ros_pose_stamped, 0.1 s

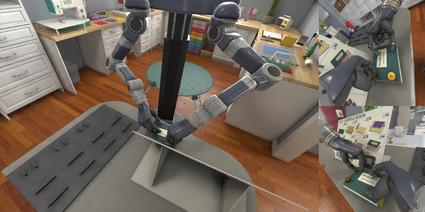R 442 -26 42, 12 70 -71, 99 -5 13, 41, tips 16 19 124, 24 77 125, 7 75 125, -10 40 66, -22 39 59. L 499 57 42, 1 0 -100, -32 95 0, 13, tips 16 -32 124, 23 -61 125, 5 -60 125, -10 -41 58, -22 -40 52. Base. Camera 883 -3 597, -73 -5 -69, -14 99 7
right_pose: {position: {x: 0.4423, y: -0.0261, z: 0.0415}, orientation: {x: -0.652, y: -0.654, z: -0.315, w: 0.219}}
right_gripper: {position: 0.0412}
right_thumb: {thumb_x: 0.0158, thumb_y: 0.0195, thumb_z: 0.1242}
right_index: {index_x: 0.0238, index_y: 0.0766, index_z: 0.1252}
right_middle: {middle_x: 0.0066, middle_y: 0.0748, middle_z: 0.1252}
right_ring: {ring_x: -0.0100, ring_y: 0.0404, ring_z: 0.0659}
right_little: {little_x: -0.0215, little_y: 0.0390, little_z: 0.0595}
left_pose: {position: {x: 0.4992, y: 0.0574, z: 0.0420}, orientation: {x: -0.160, y: 0.987, z: 0.001, w: 0.005}}
left_gripper: {position: 0.0127}
left_thumb: {thumb_x: 0.0157, thumb_y: -0.0325, thumb_z: 0.1237}
left_index: {index_x: 0.0232, index_y: -0.0607, index_z: 0.1251}
left_middle: {middle_x: 0.0053, middle_y: -0.0597, middle_z: 0.1245}
left_ring: {ring_x: -0.0098, ring_y: -0.0413, ring_z: 0.0583}
left_little: {little_x: -0.0217, little_y: -0.0402, little_z: 0.0524}
base: {forward: 0.0000, left: 0.0000, turn_left: 0.000}

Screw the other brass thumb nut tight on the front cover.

right_pose: {position: {x: 0.4413, y: -0.0257, z: 0.0302}, orientation: {x: -0.656, y: -0.654, z: -0.307, w: 0.218}}
right_gripper: {position: 0.0515}
right_thumb: {thumb_x: 0.0087, thumb_y: 0.0110, thumb_z: 0.1243}
right_index: {index_x: 0.0238, index_y: 0.0768, index_z: 0.1253}
right_middle: {middle_x: 0.0046, middle_y: 0.0778, middle_z: 0.1262}
right_ring: {ring_x: -0.0101, ring_y: 0.0406, ring_z: 0.0658}
right_little: {little_x: -0.0209, little_y: 0.0392, little_z: 0.0594}
left_pose: {position: {x: 0.4980, y: 0.0567, z: 0.0405}, orientation: {x: -0.147, y: 0.989, z: 0.000, w: 0.000}}
left_gripper: {position: 0.0000}
left_thumb: {thumb_x: 0.0159, thumb_y: -0.0411, thumb_z: 0.1213}
left_index: {index_x: 0.0227, index_y: -0.0567, index_z: 0.1241}
left_middle: {middle_x: 0.0055, middle_y: -0.0543, middle_z: 0.1223}
left_ring: {ring_x: -0.0100, ring_y: -0.0416, ring_z: 0.0567}
left_little: {little_x: -0.0213, little_y: -0.0413, little_z: 0.0514}
base: {forward: 0.0000, left: -0.0002, turn_left: 0.000}
